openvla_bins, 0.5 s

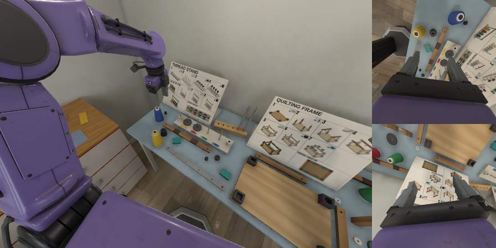R 586 52 344, 0 64 77, -100 -6 5, 90. L -115 -118 571, 0 64 77, 40 -70 59, 69. Base. Camera 1442, 0 -64 -76

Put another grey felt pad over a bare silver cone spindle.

139 149 134 128 81 73 233 128 128 128 128 128 128 188 128 128 128
